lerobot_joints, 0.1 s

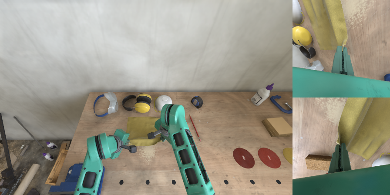R joints -14 9 47 46 140 124 22, 548 -85 936, 3 6 -100, 77 64 6, 2. L joints -10 -12 39 82 162 95 41, 537 94 940, 43 -26 -86, -74 45 -50, 2. Torso joints 371. Base. Head 0 50. Camera 277 0 1590, 65 0 -76, 0 -100 0
{"right_j1.pos": -14.3, "right_j2.pos": 9.3, "right_j3.pos": 46.5, "right_j4.pos": 46.5, "right_j5.pos": 139.5, "right_j6.pos": 123.9, "right_j7.pos": 21.6, "right_grip.pos": 2, "left_j1.pos": -10.4, "left_j2.pos": -12.3, "left_j3.pos": 38.6, "left_j4.pos": 81.9, "left_j5.pos": 161.6, "left_j6.pos": 95.5, "left_j7.pos": 41.0, "left_grip.pos": 2, "t1.pos": 370.7, "forward.pos": 0.0, "left.pos": 0.0, "turn_left.pos": 0.0, "pan.pos": 0.0, "tilt.pos": 49.8}

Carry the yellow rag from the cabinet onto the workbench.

{"right_j1.pos": -15.7, "right_j2.pos": 4.6, "right_j3.pos": 48.7, "right_j4.pos": 48.0, "right_j5.pos": 136.4, "right_j6.pos": 125.8, "right_j7.pos": 18.1, "right_grip.pos": 0, "left_j1.pos": -10.8, "left_j2.pos": -18.8, "left_j3.pos": 37.1, "left_j4.pos": 87.8, "left_j5.pos": 163.8, "left_j6.pos": 90.2, "left_j7.pos": 40.6, "left_grip.pos": 0, "t1.pos": 365.2, "forward.pos": 0.0, "left.pos": 0.0, "turn_left.pos": 0.0, "pan.pos": 0.1, "tilt.pos": 49.8}
